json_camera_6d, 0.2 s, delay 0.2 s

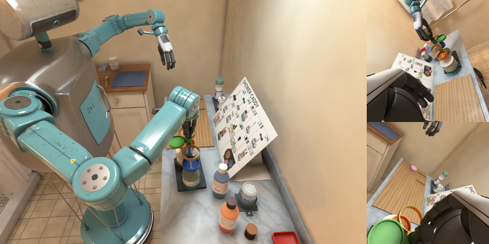R 19 29 775, 1 77 64, 29 -62 73, 29, tips 15 22 125, 21 67 126, 4 65 126. L -83 -283 1055, 2 76 65, -54 -54 65, 37, tips 15 -21 125, 21 -73 126, 4 -73 126. Base. Camera 787, -3 -76 -65
{"right": {"position": [0.019, 0.029, 0.775], "rotation": [-0.957, -0.177, 0.229, 0.289, -0.616, 0.733], "gripper": 0.029, "thumb": [0.015, 0.022, 0.125], "index": [0.021, 0.067, 0.126], "middle": [0.004, 0.065, 0.126]}, "left": {"position": [-0.083, -0.283, 1.055], "rotation": [-0.840, 0.367, -0.400, -0.542, -0.537, 0.646], "gripper": 0.037, "thumb": [0.015, -0.021, 0.125], "index": [0.021, -0.073, 0.126], "middle": [0.004, -0.073, 0.126]}, "base": [0.000, 0.000, 0.000]}

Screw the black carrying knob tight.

{"right": {"position": [0.020, 0.030, 0.775], "rotation": [-0.389, -0.589, 0.708, 0.921, -0.260, 0.290], "gripper": 0.012, "thumb": [0.016, 0.036, 0.121], "index": [0.021, 0.056, 0.123], "middle": [0.004, 0.060, 0.123]}, "left": {"position": [-0.083, -0.283, 1.055], "rotation": [-0.840, 0.367, -0.399, -0.542, -0.538, 0.646], "gripper": 0.037, "thumb": [0.015, -0.020, 0.125], "index": [0.021, -0.073, 0.126], "middle": [0.004, -0.073, 0.126]}, "base": [0.000, 0.000, 0.000]}
